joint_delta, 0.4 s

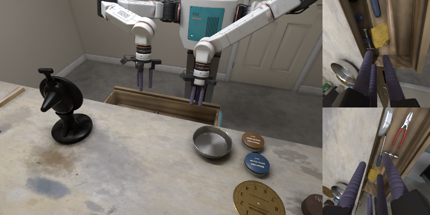R joints 108 50 77 107 -62 -95 -68, 632 -198 264, 24 0 -97, -43 -90 -11, 50. L joints 125 23 49 113 -76 -62 13, 599 52 197, 37 0 -93, -93 0 -37, 30. Torso joints 727. Camera 1317 115 790, -71 -24 -66, -30 95 -1

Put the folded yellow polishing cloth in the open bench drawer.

done
